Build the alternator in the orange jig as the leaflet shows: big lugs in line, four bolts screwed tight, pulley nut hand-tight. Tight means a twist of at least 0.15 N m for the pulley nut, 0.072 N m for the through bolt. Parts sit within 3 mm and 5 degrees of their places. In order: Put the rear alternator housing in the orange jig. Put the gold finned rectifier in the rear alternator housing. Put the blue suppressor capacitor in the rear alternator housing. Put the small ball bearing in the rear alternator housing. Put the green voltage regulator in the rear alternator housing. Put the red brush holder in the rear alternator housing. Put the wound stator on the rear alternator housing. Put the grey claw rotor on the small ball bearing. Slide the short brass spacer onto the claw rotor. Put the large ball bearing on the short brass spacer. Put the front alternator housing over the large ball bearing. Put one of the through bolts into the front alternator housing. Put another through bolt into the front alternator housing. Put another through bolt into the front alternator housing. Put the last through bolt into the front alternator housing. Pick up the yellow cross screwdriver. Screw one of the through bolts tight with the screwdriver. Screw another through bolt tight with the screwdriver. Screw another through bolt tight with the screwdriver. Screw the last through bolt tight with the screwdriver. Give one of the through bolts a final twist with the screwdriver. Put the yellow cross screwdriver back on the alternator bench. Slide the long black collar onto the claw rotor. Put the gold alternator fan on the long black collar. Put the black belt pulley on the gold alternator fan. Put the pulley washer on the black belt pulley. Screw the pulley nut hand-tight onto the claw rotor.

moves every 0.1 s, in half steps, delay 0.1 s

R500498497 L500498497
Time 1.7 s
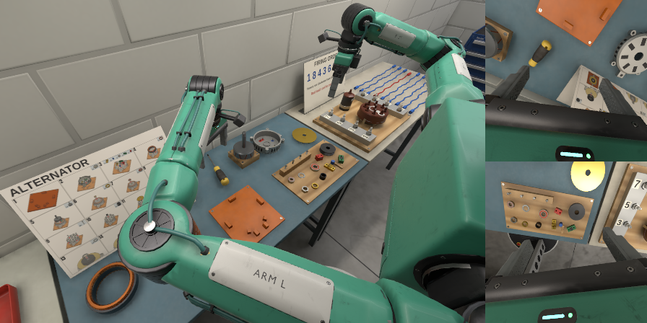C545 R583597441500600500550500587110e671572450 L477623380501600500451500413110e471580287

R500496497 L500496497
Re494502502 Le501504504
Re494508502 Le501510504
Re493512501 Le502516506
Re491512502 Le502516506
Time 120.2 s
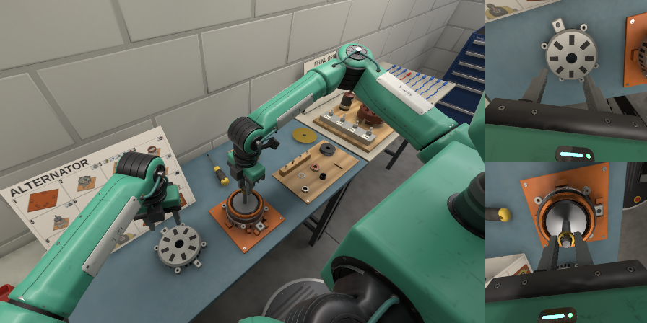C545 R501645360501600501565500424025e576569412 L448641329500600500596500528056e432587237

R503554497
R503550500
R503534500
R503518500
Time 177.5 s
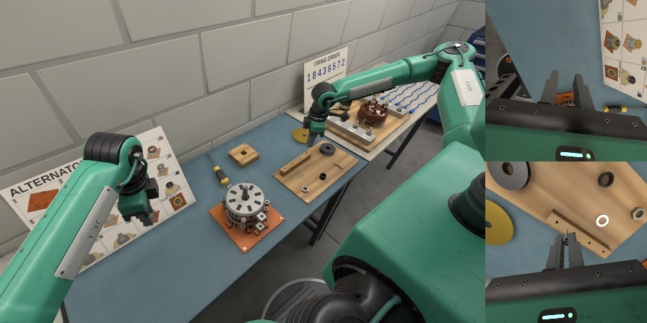C545 R567649424500600501491501400008e658568425 L442624324500600500472500596024e433587233

R435474404e415468507
R436480401e407468504
R434482400e404472501
R436482401e397474494
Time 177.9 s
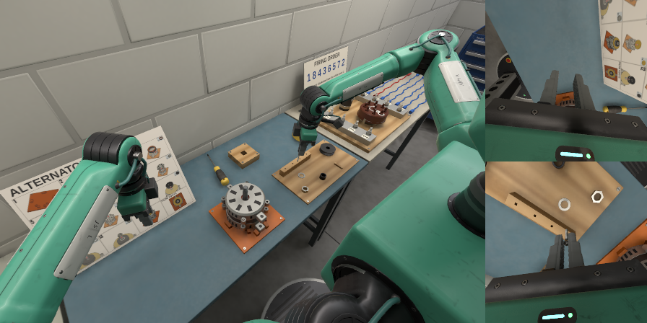C545 R552643403500600501491501400008e641561426 L442624324500600500472500596024e433586233

R437484403e397476488
R434482402e394478482
R435484404e393480475
R437484403
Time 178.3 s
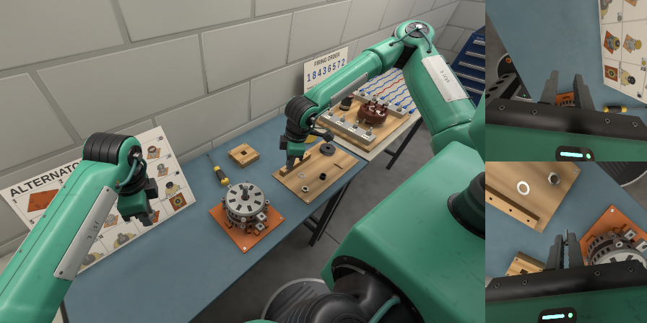C545 R537640382500600501491501400008e619555423 L442624324500600500472500596024e433587233

R437488405
R442492411
R455500430
R471506453
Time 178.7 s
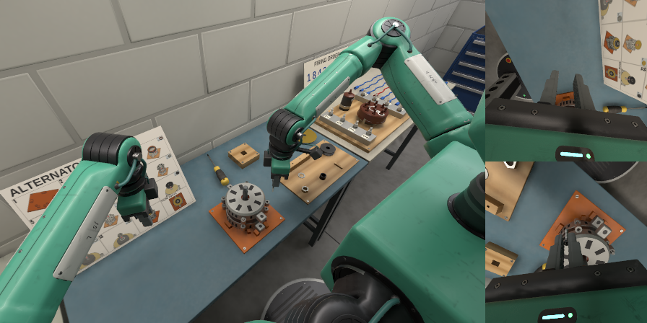C545 R524638362500600501491501400008e596552416 L442624324500600500472500596024e433586233

R488504479
hold
hold
hold
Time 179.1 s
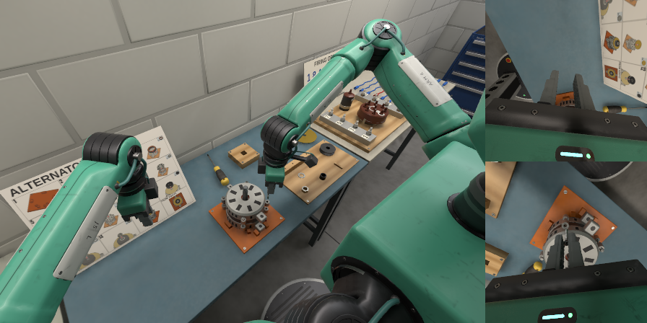C545 R521639358500600501491501400008e589552413 L442624324500600500472500596024e433586233

R503508500501500501500
R501516501503500503500
R503520503
R504520502
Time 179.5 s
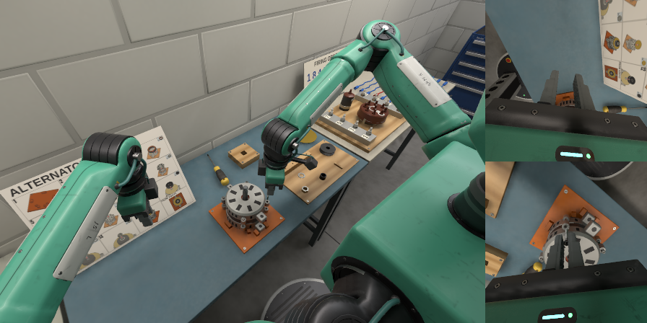C545 R520641358499600502491502400008e589553413 L442624324500600500472500596024e433586233

R503518500
R503516500
R503524500e490508498
R504532499
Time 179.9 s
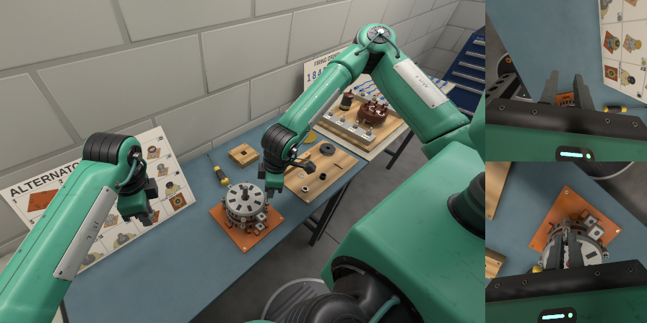C545 R521646358498600502491502400008e588555413 L442624324500600500472500596024e433586233

R503534497
R501532499
R503524500
R503514500
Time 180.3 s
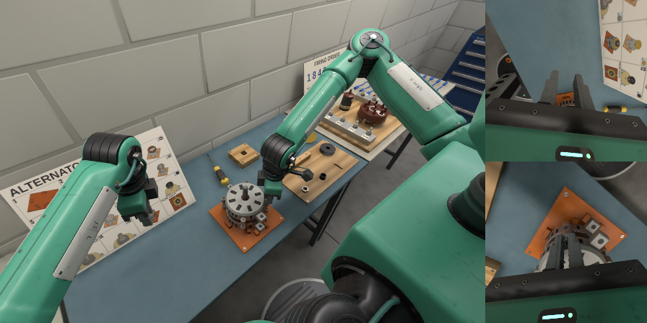C545 R521653358499600502491502400008e585558413 L442624324500600500472500596024e433586233

hold
R503500500
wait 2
R503498500501500501510
R503498500501500501509
